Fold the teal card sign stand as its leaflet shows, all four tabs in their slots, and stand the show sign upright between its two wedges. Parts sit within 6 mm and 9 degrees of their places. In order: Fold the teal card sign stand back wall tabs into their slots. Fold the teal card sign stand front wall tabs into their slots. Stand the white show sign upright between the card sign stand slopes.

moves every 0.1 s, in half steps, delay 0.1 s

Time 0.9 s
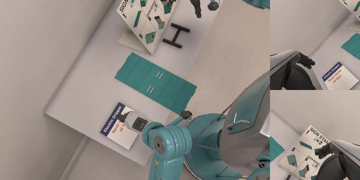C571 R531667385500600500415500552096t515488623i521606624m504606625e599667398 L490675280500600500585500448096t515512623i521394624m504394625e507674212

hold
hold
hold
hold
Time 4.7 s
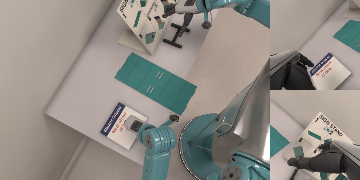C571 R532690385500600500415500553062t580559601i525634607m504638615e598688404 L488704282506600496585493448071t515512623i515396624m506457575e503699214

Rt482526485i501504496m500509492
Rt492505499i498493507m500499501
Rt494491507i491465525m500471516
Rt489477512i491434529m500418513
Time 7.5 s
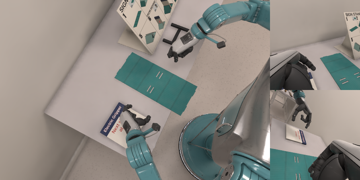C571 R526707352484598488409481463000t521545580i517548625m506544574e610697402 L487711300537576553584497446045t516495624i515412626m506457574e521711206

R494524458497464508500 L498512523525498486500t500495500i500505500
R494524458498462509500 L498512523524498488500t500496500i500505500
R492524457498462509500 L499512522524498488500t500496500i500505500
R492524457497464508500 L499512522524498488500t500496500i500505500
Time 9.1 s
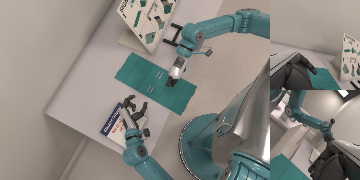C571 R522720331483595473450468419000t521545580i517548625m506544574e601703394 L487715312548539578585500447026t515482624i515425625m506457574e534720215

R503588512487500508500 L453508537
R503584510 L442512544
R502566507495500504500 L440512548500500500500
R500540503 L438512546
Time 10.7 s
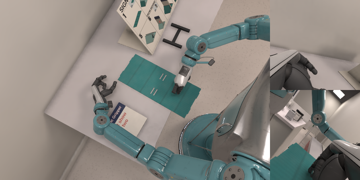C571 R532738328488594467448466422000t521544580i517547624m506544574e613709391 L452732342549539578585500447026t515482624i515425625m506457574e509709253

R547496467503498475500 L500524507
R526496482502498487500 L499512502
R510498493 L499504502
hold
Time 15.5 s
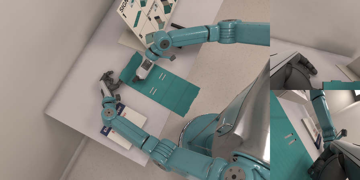C571 R484739346461592496455477414000t521544580i518544623m506544574e581702382 L458740351549539578585500447024t512480624i515425625m506457574e512710259

Ri499507502 L500492507498498496500t508505501
L498488506496496489500
L502482504491492481500t509504500
Ri498511503 L508480499486488475500t510503500
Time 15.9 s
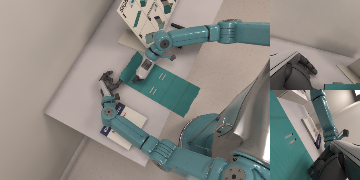C571 R484739346461592496455477414000t521544580i518544623m506544574e581702382 L458739351550538578585495448027t512482625i515425625m506457574e511710259

L515482494484486471500
Ri498512504 L522488491484486471500t510503500e501510458
L530488490488490479500e503512455
Ri498510503 L538490486492494487500
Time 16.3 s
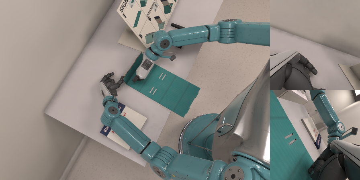C571 R484739346461592496455477414000t521544580i518545624m506544574e581702382 L460736348550537578587475457025t516481624i515425625m506457574e512712253

Ri498511503 L534492491497498498500
Ri498511503 L523498492501502506500t502504500
Ri498510503 L501506498500502503500
L481510509498498496500
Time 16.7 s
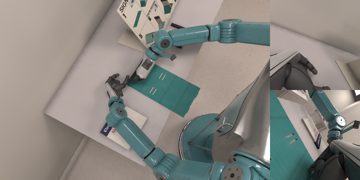C571 R484739346461592497454477414000t521544580i517547624m506544574e581702382 L466734346550538578587474458027t524483624i515425625m506457574e514714246

Ri498510503 L470514517501500498500t494502501
L467520521506504509500t492500501
L471526519510508520500t490499500
R501528498i498511503 L478524516517512527500t493499500
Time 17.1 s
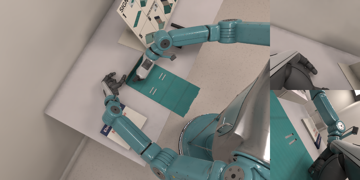C571 R484739346461592496454477414000t521544580i517547624m506544574e581702382 L460737350550538578587479455028t519484625i515425625m506457574e511711253

R501512498 L483522513517512525500t494499500
R501492498 L488516509513508520500
R510486490 L494510505508504513500t497500500
R525486483i500499500 Lt500499499
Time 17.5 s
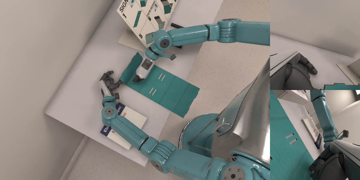C571 R484738346462592497454478414000t521544580i516556627m506544574e581702383 L458740351550537578585495448027t513483625i515425625m506457574e511709258

R550496472502500501500i501493498 Lt501499499
R570500462i501492498
R583500452500500503500i501494498 Lt502500500
R587500450500500503500
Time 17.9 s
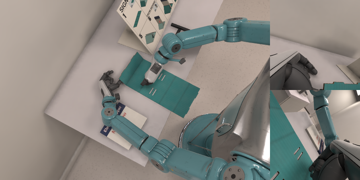C571 R496737340461592498454479414000t521544580i517550625m506544574e588705385 L458740352549538578585497448026t514482624i515425625m506457574e511709258

R578506456
R561514465502498501500i500499500
R535522479i500500501
R516526492500500500500i500499500
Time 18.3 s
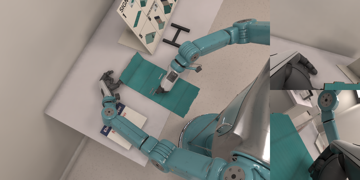C571 R511739331459591499455479413000t521544580i517548625m506544574e601710386 L458740352549538578585497448026t515482624i515425625m506457574e511709258

R505524496
R504528498
Ri500501500
hold
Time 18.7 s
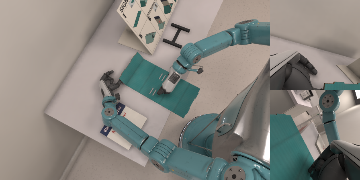C571 R511739331457590498455477414000t521544580i517547624m506544574e603711386 L458740352549538578585497448025t515481624i515425625m506457574e511709258

hold
Ri500502501
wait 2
Ri500502501
L497502500
Ri500502501
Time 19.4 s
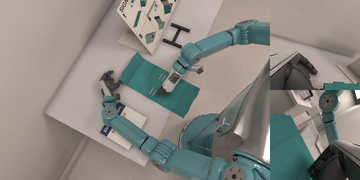C571 R511739331457590498455477414000t521544580i517547624m506544574e603711386 L458740352549538578585497448025t515481624i515425625m506457574e511709259

hold
Ri500503501
hold
L500500497
L503500492500500497500
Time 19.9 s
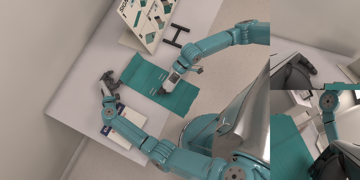C571 R511739331457590498455477414000t521544580i517547624m506544574e603711386 L458740352549538578585497448025t515481624i515425625m506457574e511709259

L509498484499498494500t500497500i500503500
L521492478499496492500i500504500m500500499
L529488474495494486500t500496500i500505500m500500497
L529482477494492478500t500497499i500505499m500500497
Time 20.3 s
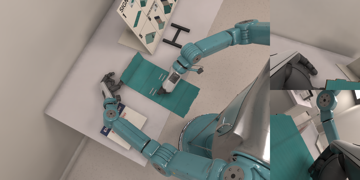C571 R511739331457590498455477414000t521544580i517547624m506544574e603711386 L460739349549537579586494449021t515478624i515427625m506457574e513712254

L526480482491490471500t500504501i500499500m500500501
L524478485489490467500t500508501
Ri499504501 L524478485488490466500t500510502
L526480485489488464500t500511501
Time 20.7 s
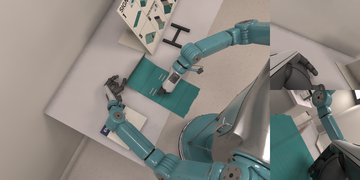C571 R511739331457590498455477414000t521544580i517547624m506544574e603711386 L465735344550532580586475456014t515472623i516429625m506457573e515715245

L529482484489490464500t499511501
Ri499505502 L533482482487492463500t499510501
L536482482486494465500t498509501
L538480479488496469500
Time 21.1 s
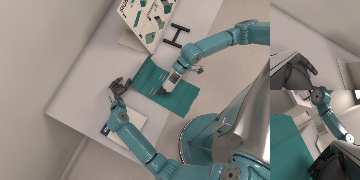C571 R511739331457590498455477414000t521544580i517548624m506544574e603711386 L471730341552526582580450466022t516479625i516428625m506457574e516716241

Ri500503501 L541478475491498476500t497505500
L538476476494498485500t497503500
L535480476t498499499
L531486478501500508500t498492499i500504499m500500499
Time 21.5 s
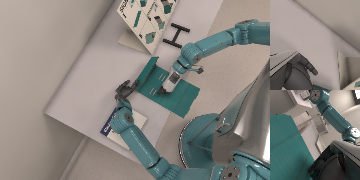C571 R511739331457590498455477414000t521544580i517548624m506544574e603711386 L479725336553523582570435472026t517483625i516428625m506457574e518717236

L527498483506502519500t499492499m500500497
L520512487507506528500
L512524491508508533500i500502500m500500497
L508526493508510536500i500502500m500500497
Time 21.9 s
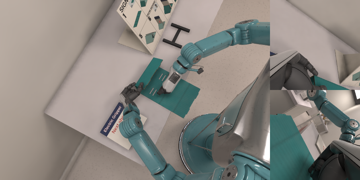C571 R511739331457590498455477414000t521544580i517548624m506544574e603711386 L485724332551527582577444470016t518475624i516431624m506457572e523719230

L506526495508512536500t497498499m500500497
L505526496508512536500t496497500i500502500
Ri499504501 L507526498507512535500i500502500
L508522496505514536500m500499499
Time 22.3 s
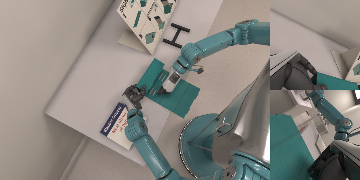C571 R511739331457590498455477414000t521544580i517548624m506544574e603711386 L487728331550534580586467461015t520475624i516433625m506457568e526720225

L511518496505516536500
Ri499505502 L514518495507516535500
L514516495505516534500
L515514494503516532500
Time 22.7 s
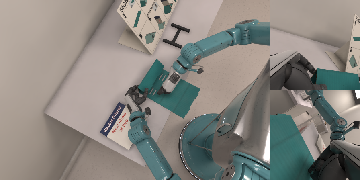C571 R511739331457590498455477414000t521544580i517547624m506544574e603711386 L489731330548543576587491451014t520474624i516433625m506456567e527720221

Ri500503501 L514512495504514528500
L511512496502510521500t497499499
L507510498500506513500
L502508501501504506500
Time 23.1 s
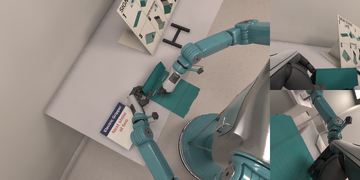C571 R511739331457590498455477414000t521544580i517548624m506544574e603711386 L492733329546551573581510443015t518474624i516432625m506456567e527718217

L499506502
hold
Lt499497500
L497506500500500503500t499495499i500505499m500500499
L498506499502500504500t499494499i500506499m500500498
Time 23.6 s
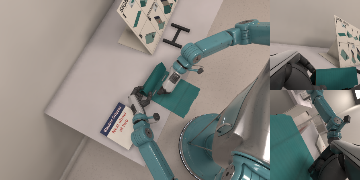C571 R511739331457590498455477414000t521544580i517548624m506544574e603711386 L493733329545551573580512442017t518475624i516432625m506456567e527718217

L501508498502500507500t499493499i500507499m500500497
L501510498506500509500
L501510498506500512500m500499498
L501510498504500511500t499495499
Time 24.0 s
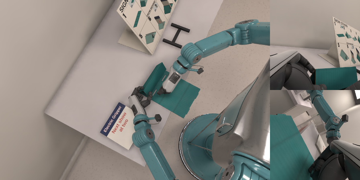C571 R511739331457590498455477414000t521544580i517548625m506544574e603711386 L493733328543551574580518442015t519474624i515431625m506456565e528718216

L501510498502500507500
hold
hold
L501510498501500508500
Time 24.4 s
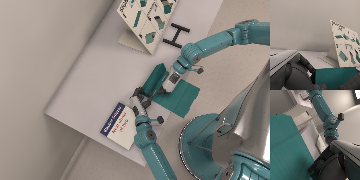C571 R511739331457590498455477414000t521544580i517548625m506544574e603711386 L494734328540551576579524443015t519473624i515432625m506455563e529718215

L504512498504498518500
L505514496505496526500
L507516498506496529500
L507518498504496528500
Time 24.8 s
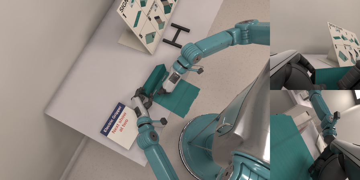C571 R511739331457590498455477414000t521544580i517548625m506544574e603711386 L495735328533553578576534445015t519473624i515432625m506455563e531719213

Ri500502501 L504516498503496522500
L500516500499498514500
L496516502
Ri500503501 L495516504496498502500t497498499i501508498m500500499
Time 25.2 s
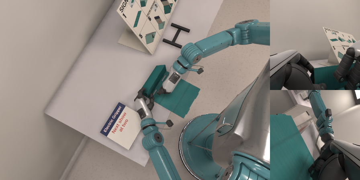C571 R511739331457590498455477414000t521544580i517548624m506544574e603711386 L495736327522555581571548448014t520472624i515430625m506455563e532718211

L494516505496498502500
L494518505495498504500
L491520506
L491520506494498501500
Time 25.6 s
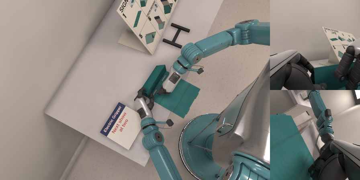C571 R511739331457590498455477414000t521544580i517548625m506544574e603711386 L495736327520556580570549448014t521473623i515431625m506455563e533719212

L492518504494496501500
L496516502496496502500
L500518500495498504500
L501518498
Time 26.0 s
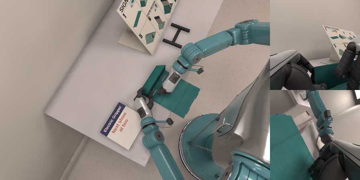C571 R511739331457590498455477414000t521544580i517548625m506544574e603711386 L494737328518558579571549448014t521473623i515432625m506455563e535720214

L503516500
hold
L500514500497500498500
Lt497499501
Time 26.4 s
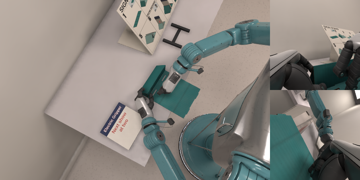C571 R511739331457590498455477414000t521544580i517548625m506544574e603711386 L495738328517559579570549448014t520472623i515430625m506455563e536721214

hold
L497502500500500500500
Lt498498500
Li501509498
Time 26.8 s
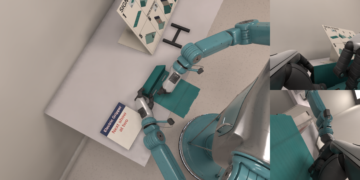C571 R511739331457590498455477414000t521544580i517548624m506544574e603711386 L495737328517559579570549448015t519472624i515430625m506455563e537721214

Lt499497499i501509498
L497502500500500500500
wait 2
L498502499t500496499
hold
L500508500498500499500
Ri500503501 L500514500
L501516498496500499500t500499500i501504500
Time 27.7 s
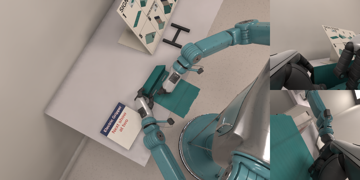C571 R511739331457590498455477414000t521544580i517548625m506544574e603711386 L495737328517559579570549448015t519473624i515431625m506455563e537721214

L501512498t500501500i500501500
L498508496t499502500i499500500
L495504494t499501500i500502499
R503516500 L489498482500500497500t499502500i500502499
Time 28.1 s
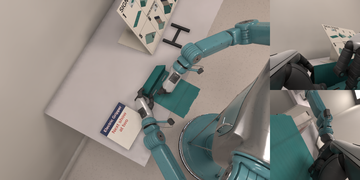C571 R511739331457590498455477414000t521544580i517548625m506544574e603711386 L495738327517560578570548448016t520472624i514428625m506455563e537721214

R503494500 L482490467t498504500i500501499
R502486497500500493500 L489486457502498491500t498511501i500494500m500501503
R502486494496500492500 L506486455502498484500t497510501m500501506
R509494492489500484500i500498499 L525490459502496474500i501495501
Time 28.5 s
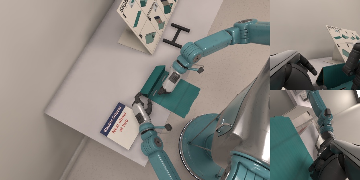C571 R512737330461592498454479414000t521544580i517551625m506544574e602710386 L493736320519559579573545449023t518479624i514426625m506455564e535718208

R514496488485500476500 L537492463504496468500t498503500m500500506
R516496485481500471500i500498499 L548494466503494465500m500500506
R517498483479500467500i500498500 L551494465503494465500t499499500i500502500m500501505
R517500483479500467500i500499500 L551494465505494464500
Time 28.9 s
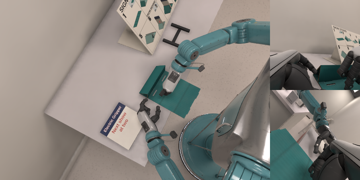C571 R516737327477597487450477416000t521544580i517548624m506544574e599709386 L501734312529551581583528452029t516483625i515423626m506456572e544717201

R519498481479500467500 L551494465505496464500
R517504483481500471500 L551494465505496464500
R514512488485500476500 L551496465503496465500
R510520490490500483500 L551496465503496465500
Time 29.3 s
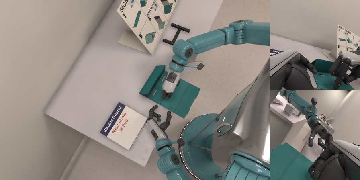C571 R520737323499597474445477419000t521544580i517547624m506544574e596709385 L512732305538540583590506456027t515482625i515424625m506457574e554714195

R506526495494500491500i500501500 L551496465505494464500e550472470
R504524498 L552498466503494465500e549470471
R502522501 L552500466502496467500e540466470
Ri500502501 L549516471503498472500e527468470
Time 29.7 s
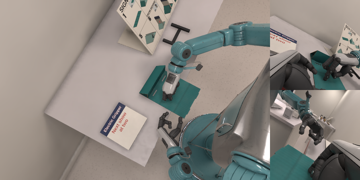C571 R521739322503595469444477421000t521544580i517547624m506544574e596710384 L524730298543527586590485460027t515482625i515424625m506457574e565708188

R503524502502498497500i499504501 L544538478501498481500e518474476
Ri499503501 L538552486500498490500e511484488
L532558491501500496500e513498502
L519552494
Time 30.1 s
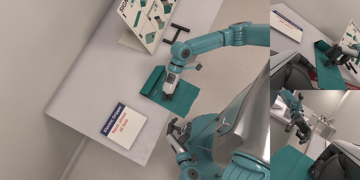C571 R521740322504595469445477420000t521544580i518546624m506544574e595710383 L533738293545521587588474461027t515482625i515424625m506457574e569702183

L507538498
L502520501
L500508500
hold
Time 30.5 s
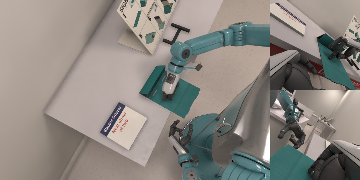C571 R521740322504595469445476420000t521544580i518545624m506544574e595710383 L535745293545520587588474461027t515482625i515424625m506457574e573704186

hold
L500500503
Ri499504501 L506500509
L513500517
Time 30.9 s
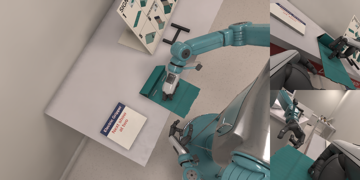C571 R521740322504595469445476420000t521544580i518545624m506544574e595710383 L535745293545521587588474461027t515482625i515424625m506457574e573704186

Ri499503501 L519494524500498503500
L520484527502496507500
Ri499504501 L513470520506494515500
Ri499505502 L502460514510494520500
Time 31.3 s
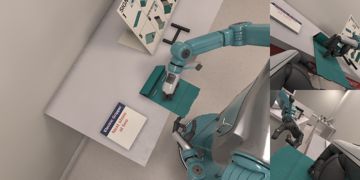C571 R521740322504595469445476420000t521544580i518545624m506544574e595710383 L539742298543521588590478462027t515482625i515424625m506457574e574705187

L488456513511494526500
R503522502i499506502 L475456521513496527500
L461466529510496520500i502500500e489524522
Ri499507502 L455476534506496512500
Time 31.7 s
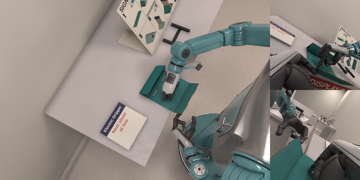C571 R521739322504595469445476420000t521544580i518546624m506544574e595710383 L536735300535521591594496465026t515482625i514426625m507457574e579705190

Ri499507502 L457486531503496502500i502496501
Ri499507502 L469492522500496497500
L495500504500500500500i501493501e496502499
Ri499508502 L518508489500502503500e507488488
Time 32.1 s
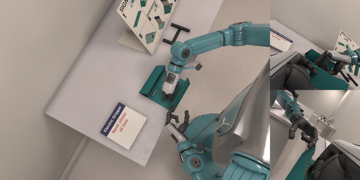C571 R521740322504595469445477420000t521544580i517546624m506544574e595710384 L529732305532521592595498467025t515482625i516427625m506457574e573710193

L531526478498506499500i500494500m500500501
R503518500i498508502 L535540476496506492500
R503500500i498509502 L521542485497504490500
R502480501 L504534495499502492500i499498500
